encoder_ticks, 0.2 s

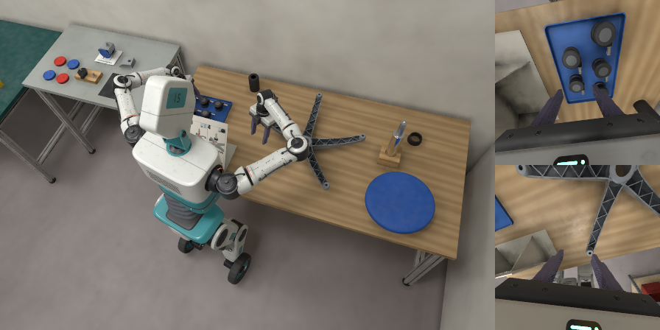R joints 98 35 -95 95 109 -91 75, 425 -133 246, -22 8 -97, -27 -96 -2, 70. L joints 96 57 -121 77 -59 58 -71, 521 343 116, 7 -34 -94, 98 21 -1, 74. Torso joints 365. Base. Camera -418 -763 1806, 38 33 -87, 53 -84 -9
3161,2446,962,3132,3291,1013,2906,70,3143,2693,671,2919,1377,2707,1237,74,365,0,0,2048

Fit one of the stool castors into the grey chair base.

3108,2484,943,3128,3266,1045,2884,70,3116,2680,668,2916,1377,2676,1237,74,368,0,0,2048
